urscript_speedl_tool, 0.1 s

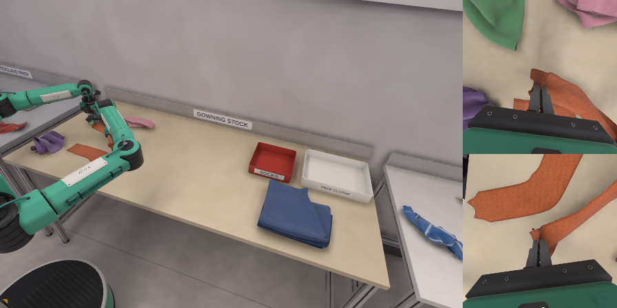R -556 792 1040, -1 100 1, -26 -1 97, 3. L -734 792 1231, 0 100 0, 96 0 -29, 3. Base. Camera 901, 4 62 78, 100 -7 0

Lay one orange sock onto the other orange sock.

speedl(in_tool([0.018, -0.092, -0.039, 0.00, 0.00, 0.00]), a=5) # right
rq_move(255) # right
speedl(in_tool([-0.087, 0.035, -0.035, 0.00, 0.00, 0.00]), a=5) # left
rq_move(255) # left
set_base([0.000, 0.000, 0.00])
